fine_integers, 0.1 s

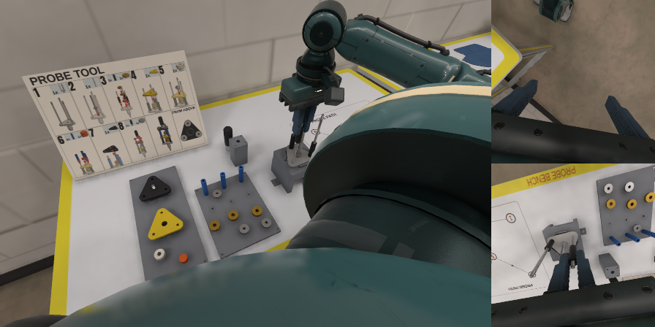R 286 -433 1017, 0 0 -100, 33 94 0, 13. L 278 360 967, 0 -1 -100, -29 96 -1, 110. Base. Head -45 49. Camera 85 -55 1355, 47 -47 -75, -70 -71 0
28574,-43301,101750,5327,30936,-29,1298,27801,36048,96733,4606,-31072,81,11000,0,0,0,-7806,8484

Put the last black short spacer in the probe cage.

28506,-43233,101150,5337,30957,1,0,27795,36051,96733,4607,-31072,81,11000,-1,1,0,-7801,8483
